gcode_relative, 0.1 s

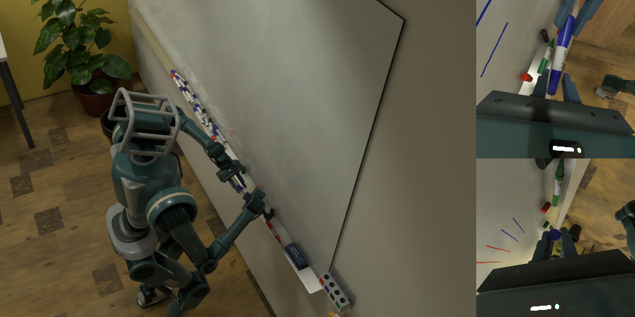R 442 -93 889, 30 67 -68, -75 -28 -60, 23. L 434 -3 865, 32 -58 -75, -95 -18 -26, 27. Base. Camera -232 -1250 2519, 32 62 -72, 90 -44 2

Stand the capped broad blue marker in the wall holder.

T1 G91 G1 X0.1 Y-4.3 Z1.5 A0.0 B0.0 C0.0 S0.0
T2 G91 G1 X-0.5 Y2.5 Z0.5
